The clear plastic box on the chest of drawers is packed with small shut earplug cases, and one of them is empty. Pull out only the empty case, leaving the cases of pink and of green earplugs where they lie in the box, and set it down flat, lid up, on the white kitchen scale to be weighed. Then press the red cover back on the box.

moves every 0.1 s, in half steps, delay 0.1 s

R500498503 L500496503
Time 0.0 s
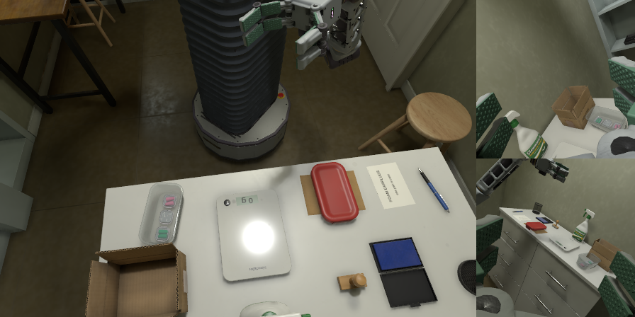C563 R409605449569509429429491430112e397663562 L511581345430507429431520570112e580661433

L496494493504498499500
L489490478509494498500
L476484460516488494500
L468480444523484493500
L464478436526482494500
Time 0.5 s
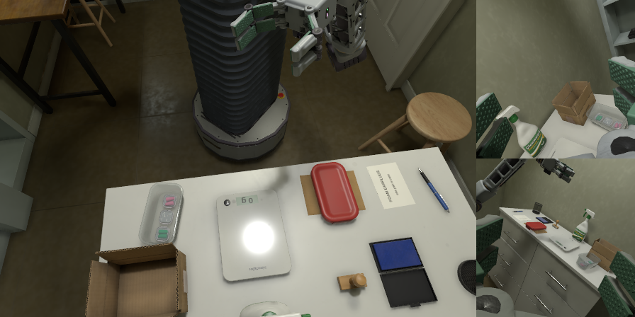C563 R409605449569509429429491430112e397663562 L507579338435515426427515567112e581656425

L466476439525482492500
L470478444523482493500
L474482454520484493500
L476488463517488496500e508422451
L476490465516490497500e503428458
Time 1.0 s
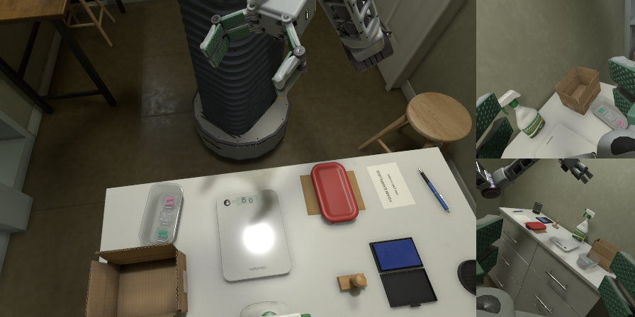C563 R409605449569509429429491430112e397663562 L499575322449536422418506557112e584632402

L476496468517488496500
L473502471516488494500e482446463
L470508471516488494500e470456465
L468516472517488496492e456474467
L459530474522486495500
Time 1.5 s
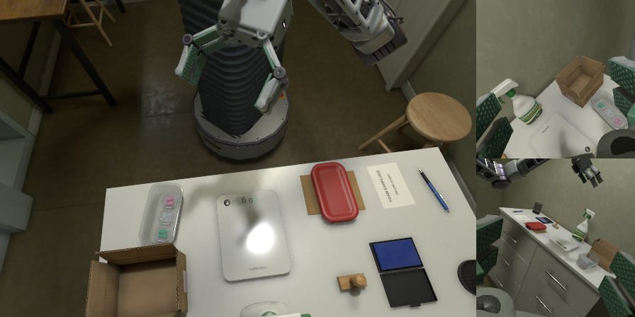C563 R409605449569509429429491430112e397663562 L492576312460550424412502548112e582616392

L451544479523486493482
L446556486522486495500
L445570494520486496487
L446582501519486494500
L446590507519486494487
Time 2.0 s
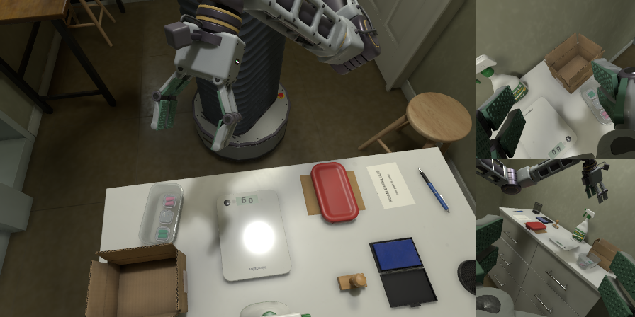C563 R409605449569509429429491430112e398663563 L479592307472567431406498535084e565616384

L445594510519486494500
L447598511519486494488e456510495
L447596511519486494500e456506495
L448594510519488494487e454504495
L445596510519488494500e455496494
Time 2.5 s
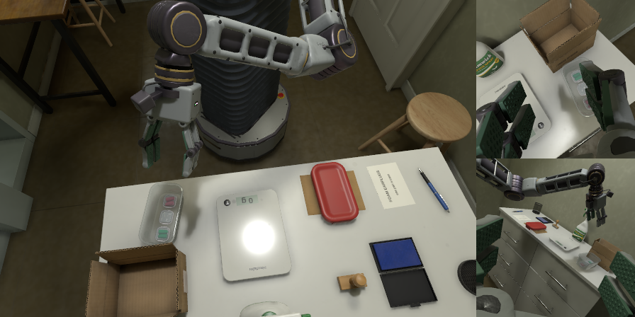C563 R409605449569509429429491430112e398663563 L464619309485580442403498522062e553620383

L445596510519486494487e446498496
L447594511519486494500
L450594509517488496492
L460590500514492498500
L474574491510494499500
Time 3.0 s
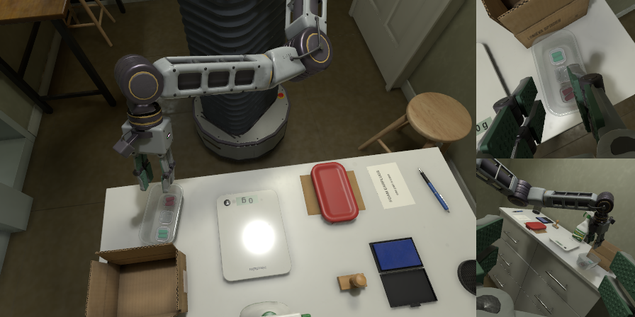C563 R409605449569509429429491430112e398663563 L450645310496589455400500510038e538622383

L488552486
L498530488
L503510495
hold
L501496502
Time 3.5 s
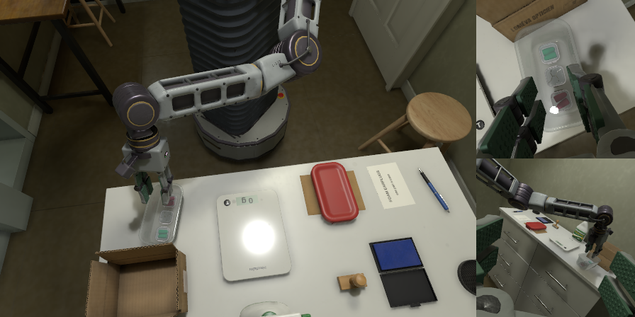C563 R409605449569509429429491430112e398663563 L447656307497591458400500508038e533624384

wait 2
L501496502
L503494503
hold
L503494503
hold
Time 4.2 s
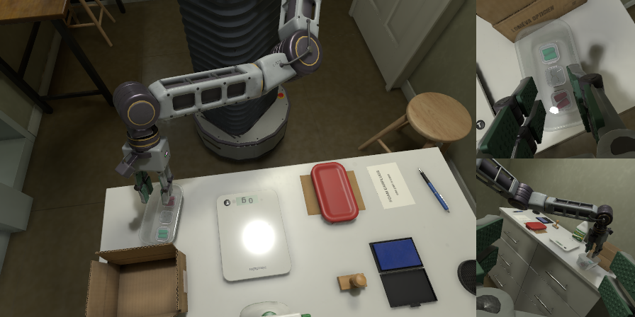C563 R409605449569509429429491430112e398663563 L447656307496591458400500508038e533624384

L501496502
L500498500
L502506490
L504516480500502500500
L505526475
L502532475500502500500
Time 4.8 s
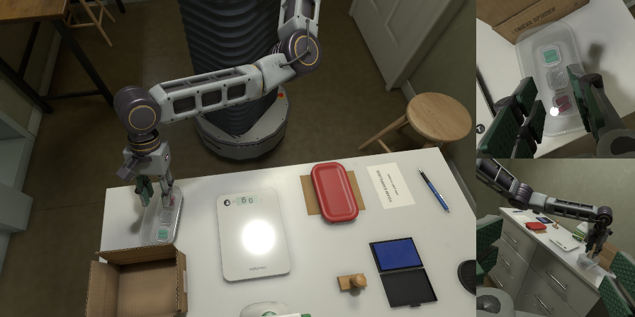C563 R409605449569509429429491430112e398663563 L447658305496591458400500509038e532624384

L500540476
L500544479
L500538487
L499526493
L502520496
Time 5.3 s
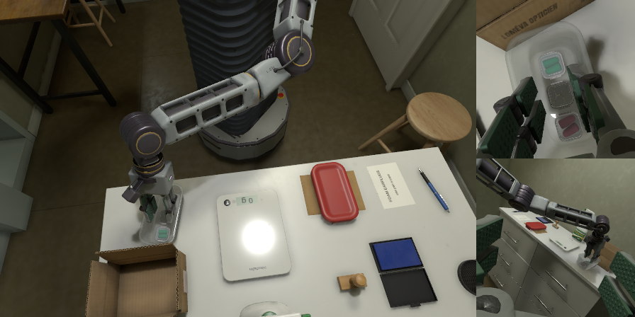C563 R409605449569509429429491430112e398663563 L447669299496591459400500509038e528625385

L503518497
L502516499
L500514497
L500508500
hold
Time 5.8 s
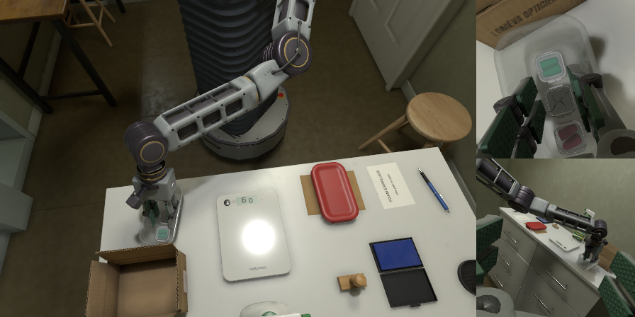C563 R409605449569509429429491430112e398663563 L447674297496591458400500509038e527626386

L501498504498500501492
hold
hold
hold
L501494502
L501490502
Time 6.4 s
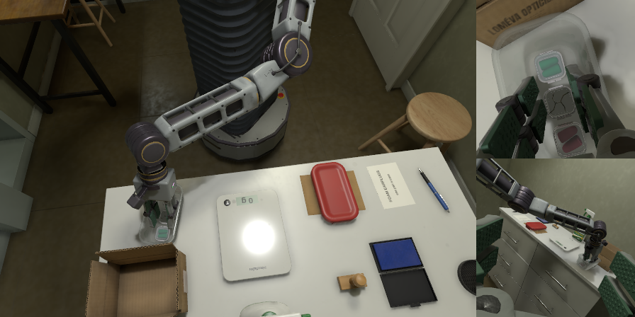C563 R409605449569509429429491430112e398663563 L447675297496591458400500509034e528626386

L501482502
L501474502
L503470500
L503478500
hold
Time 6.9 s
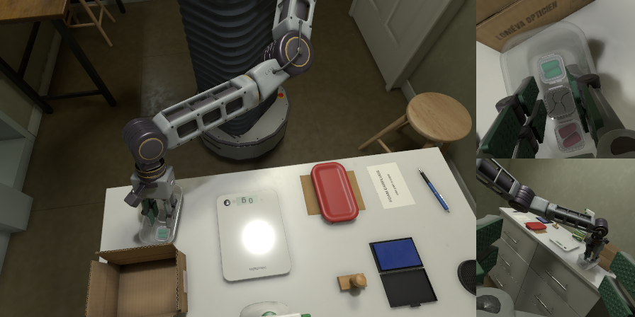C563 R409605449569509429429491430112e398663563 L447671297496591458400500509034e528625385

hold
L501476504
L502454509
L502432512
L508424512
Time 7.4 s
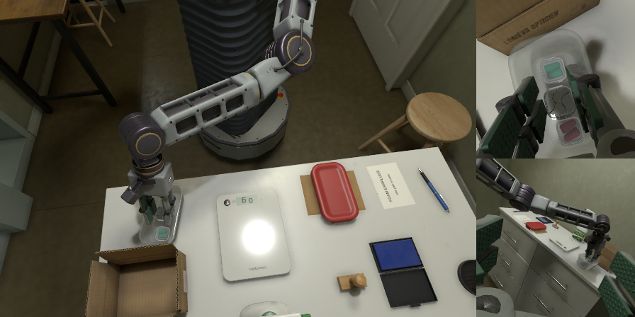C563 R409605449569509429429491430112e398663563 L447665298496590458400500509034e529623384

L527432504
L552452490502502499500
L580476479
L597492472500502500500
L605502469
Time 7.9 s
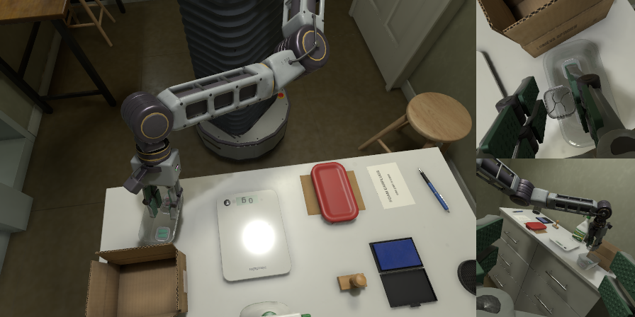C563 R409605449569509429429491430112e398663563 L457652297496591458401500510034e538620382

L603506470500502500500
L603510470
L602514471500502500500
L602518471
L600522472499502498500
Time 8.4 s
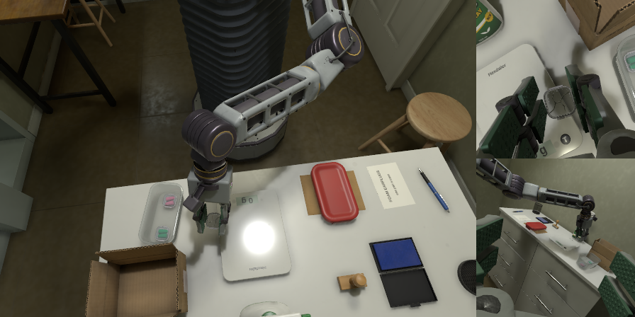C563 R409605449569509429429491430112e398663563 L485654288495591458401500512034e557619384

L587528476
L568532481
L539540490
L517546499
L503538503
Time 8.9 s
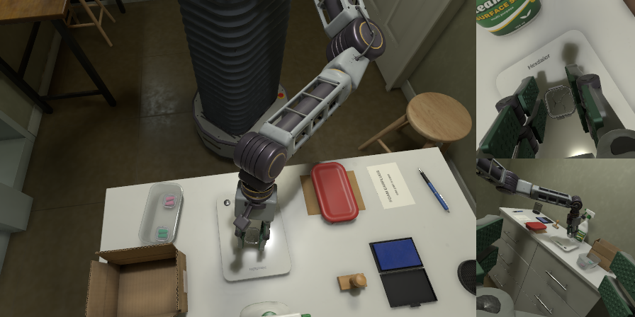C563 R409605449569509429429491430112e398663563 L505663282495591458401500513034e569619387

L498524504
L500514503
L500510503
L500504503
hold
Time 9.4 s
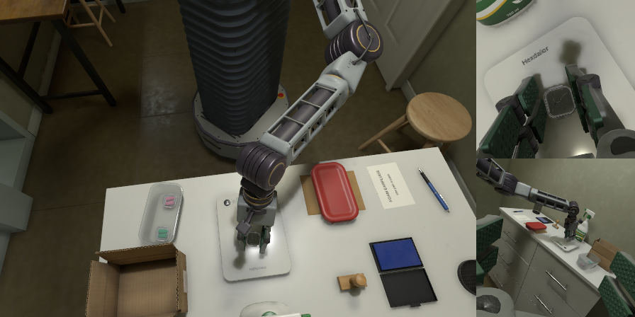C563 R409605449569509429429491430112e398663563 L505671282495590458401500513034e568621388

hold
L500498503500502500511
hold
L501496502500500500500
hold
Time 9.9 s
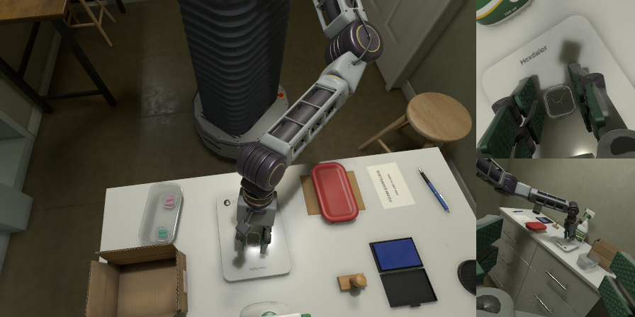C563 R409605449569509429429491430112e398663563 L505672282494591458401500514045e568622388

L500482503500500500505
L500464503
L502444506500500500510
L508428509
L524426522498498501500
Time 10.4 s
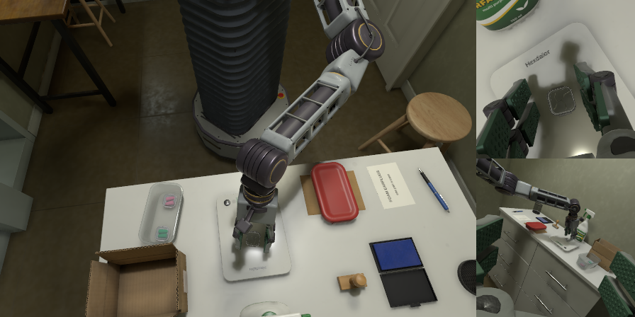C563 R409605449569509429429491430112e398663563 L505666282495591458401500514058e569620387

L547436539497498500500
L565450552497498500500
L572460557497496500500
L572466557497496500500
L563476552497496500500
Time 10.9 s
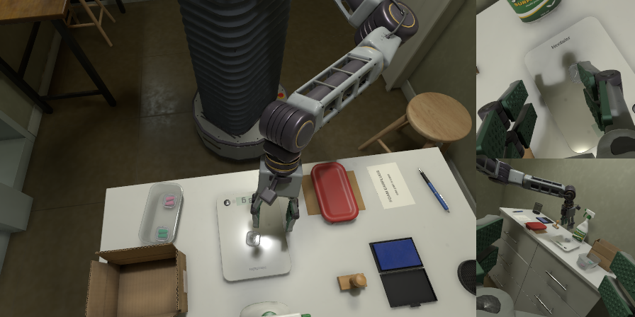C563 R409605449569509429429491430112e398663563 L518651292496589455401501511060e587610393

L557484546497496500500
L552488542496494501514
L551492541493494501500
L550498544493494501500
L550502544493492501518e532420541
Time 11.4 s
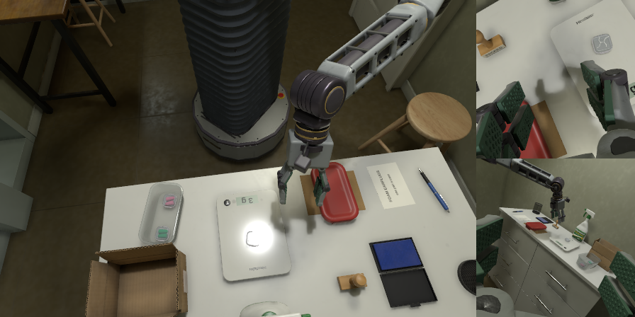C563 R409605449569509429429491430112e397663562 L533647304498587450400501507073e605589404

L557508546492490499500e524422543
L565516552487486500500e520418548
L572528560486486499516e517424551
L572522557483484501500
L564526553486486502514
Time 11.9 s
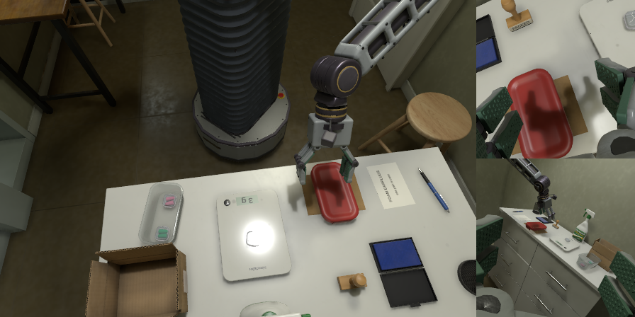C563 R409605449569509429429491430112e397663562 L549652317503581441400501496098e612566417

L548520541490490501500
L529510525494492500500
hold
hold
hold
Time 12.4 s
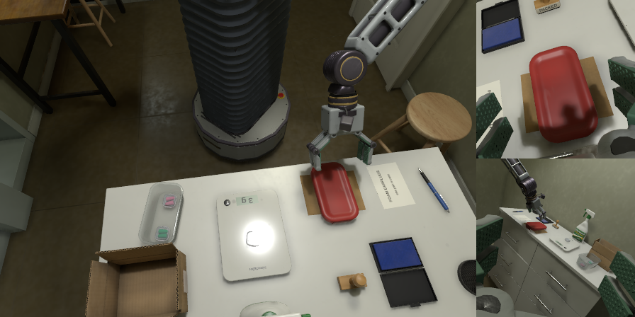C563 R409605449569509429429491430112e397663562 L560656325508576435401500487112e614558424

hold
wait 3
L498496504
hold
hold
hold
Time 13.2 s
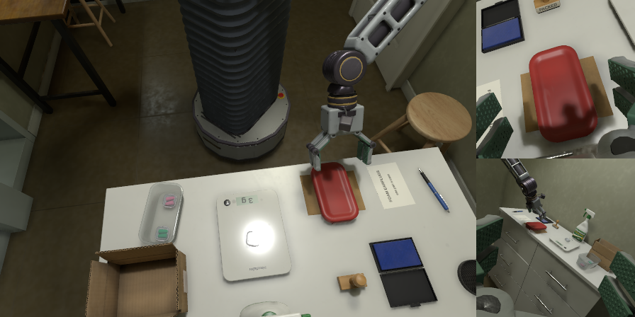C563 R409605449569509429429491430112e398663562 L560656325508576436401500487112e614558424

L502510493
L506528482499500498500
L507546471
L507552465497502500500
L505546472
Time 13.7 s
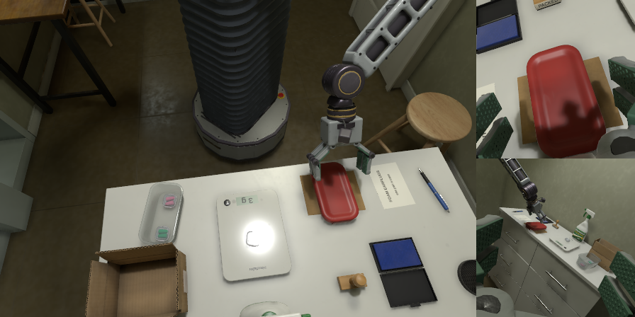C563 R409605449569509429429491430112e398663562 L561664320509576435401500487112e613563420

L504536480
L503528485
L503526485
L501524486
L502520487
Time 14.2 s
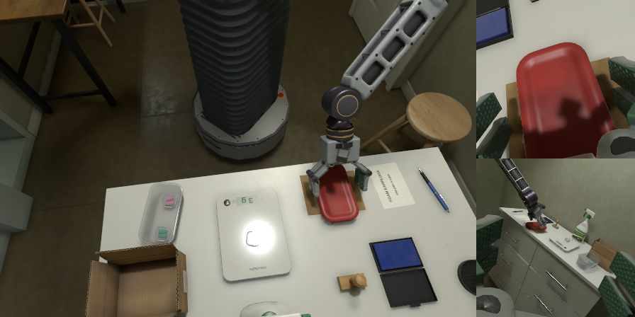C563 R409605449569509429429491430112e398663563 L562674314508575435401500488112e612572415

L500510494
hold
hold
L500496503
L498496501500500500473
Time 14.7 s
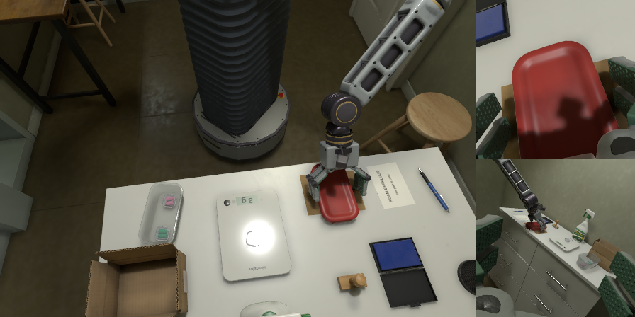C563 R409605449569509429429491430112e398663563 L562677313508575435401500488112e611575413

hold
hold
hold
hold
L500486503
L500476503
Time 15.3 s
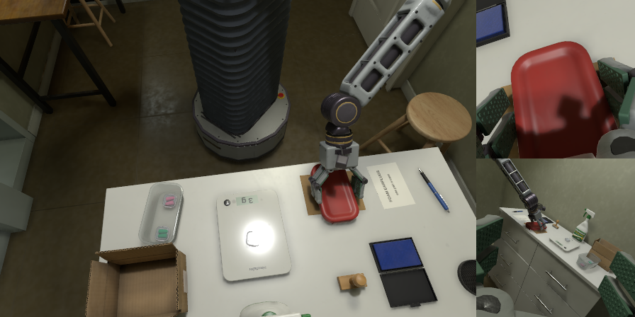C563 R409605449569509429429491430112e398663563 L562677312508575435401500488097e611576413

L500468503
L500468503
L501476502
hold
hold
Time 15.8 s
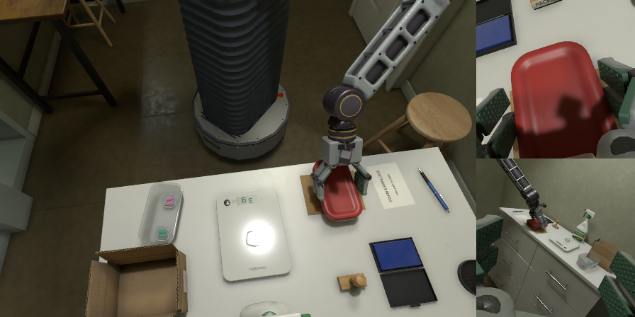C563 R409605449569509429429491430112e398663563 L562671313508575435401500488097e612572415

hold
L500476503
L497454503
L481442503
L460444503500502500500
L431458496500506500500
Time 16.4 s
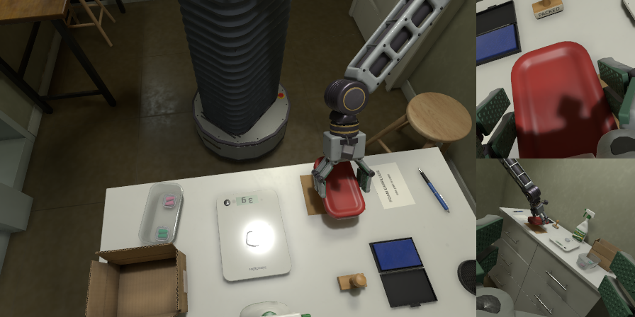C563 R409605449569509429429491430112e398663563 L561664312508575435401500488097e612569416

L405474494500510500500
L391482493500510500500
L391482493498510501500
L393482494498510501500
L391482496499510498500
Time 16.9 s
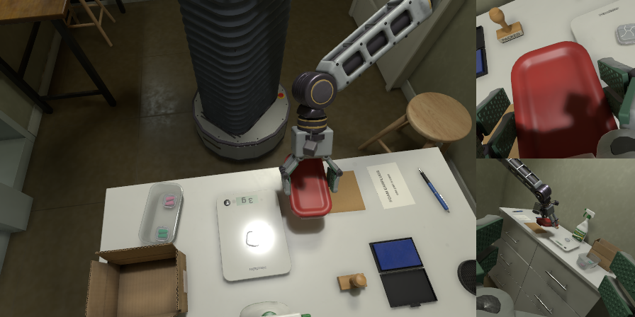C563 R409605448569509429429491430112e397663562 L537657310503576435400500496097e609582409

L391484496499508498500
L391486496498508501500
L390488494498508501500
L393488494498506501500
L391490496498504501500
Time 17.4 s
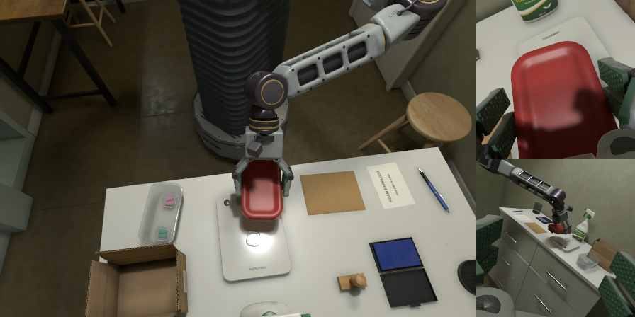C563 R409605449569509429429491430112e398663563 L508654308498576435400500504097e595605397

L391492496498504501500
L390494497499504498500
L388494495499504498500
L391496496
L393498494498502501500
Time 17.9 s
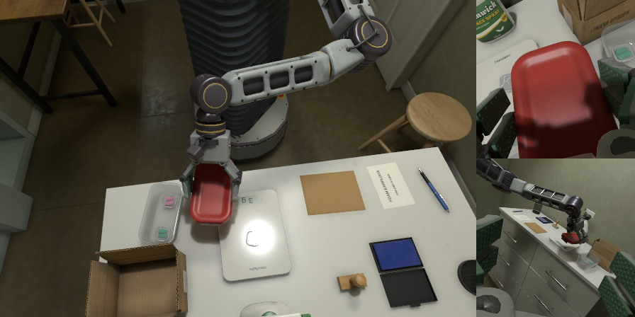C563 R409605449569509429429491430112e398663563 L478653305496576435400501507097e570620388

L393496494
L400496494498504501500
L421500491e426488487
L450506485e450478488
L475508477e465484493
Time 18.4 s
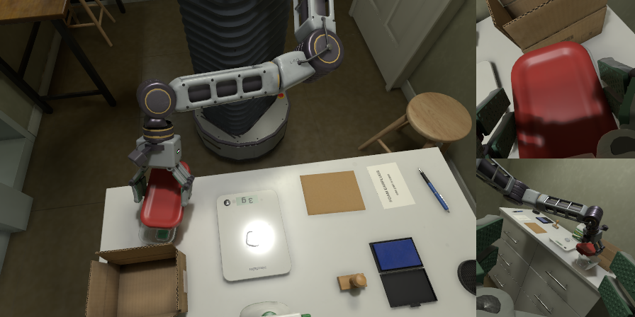C563 R409605449569509429429491430112e398663563 L451653303495576435400501509097e544623383

L490512469
L498514467
L502516472
L503508485
hold
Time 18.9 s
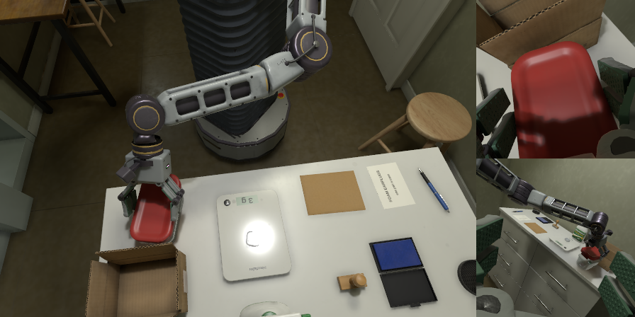C563 R409605449569509429429491430112e398663563 L447657295494576435400501509097e537621383

hold
hold
hold
hold
L503498500
hold
